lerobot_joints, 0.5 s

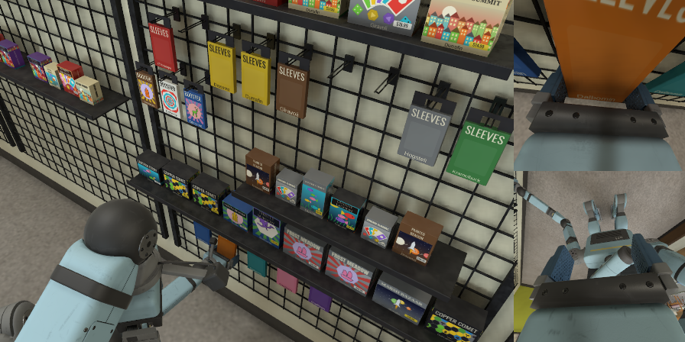R joints 157 0 -113 54 156 -115 55, 432 18 1462, 0 0 -100, 0 -100 0, 94. L joints 16 18 35 64 -15 -19 21, 602 787 591, 66 66 -35, 71 -71 0, 87. Torso joints 149. Camera 522 -309 1990, 14 74 -65, 98 -18 0
{"right_j1.pos": 156.9, "right_j2.pos": 0.2, "right_j3.pos": -112.7, "right_j4.pos": 53.6, "right_j5.pos": 156.3, "right_j6.pos": -115.1, "right_j7.pos": 55.0, "right_grip.pos": 100, "left_j1.pos": 16.1, "left_j2.pos": 17.6, "left_j3.pos": 34.8, "left_j4.pos": 64.3, "left_j5.pos": -14.6, "left_j6.pos": -19.3, "left_j7.pos": 20.6, "left_grip.pos": 92, "t1.pos": 149.4}

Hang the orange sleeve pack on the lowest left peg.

{"right_j1.pos": 156.9, "right_j2.pos": 0.2, "right_j3.pos": -112.7, "right_j4.pos": 53.6, "right_j5.pos": 156.4, "right_j6.pos": -115.1, "right_j7.pos": 55.0, "right_grip.pos": 100, "left_j1.pos": 18.1, "left_j2.pos": 16.7, "left_j3.pos": 37.2, "left_j4.pos": 61.1, "left_j5.pos": -18.4, "left_j6.pos": -13.3, "left_j7.pos": 21.0, "left_grip.pos": 86, "t1.pos": 149.5}
